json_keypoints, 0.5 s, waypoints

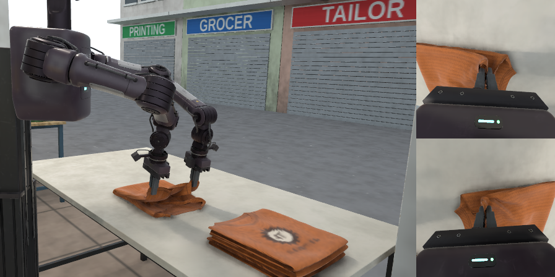R 357 70 83, -11 15 -98, -53 82 19, 4. L 515 170 83, -11 15 -98, 54 -82 -19, 4. Base. Camera 383 -1268 524, 12 98 -18, 99 -12 5
{"right": {"points": [370.5, 51.6, 201.0, 363.4, 59.9, 80.9, 350.6, 79.7, 85.4]}, "left": {"points": [528.1, 151.4, 201.1, 521.0, 160.0, 81.0, 508.2, 179.7, 85.5]}, "base": [0.0, 0.0, 0.000]}

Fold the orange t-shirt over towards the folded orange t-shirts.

{"right": {"points": [386.1, 24.3, 163.1, 371.8, 42.7, 44.9, 361.4, 58.9, 50.4]}, "left": {"points": [544.1, 124.0, 162.5, 531.3, 140.2, 43.6, 517.8, 161.0, 50.7]}, "base": [-0.1, 0.1, 0.000]}
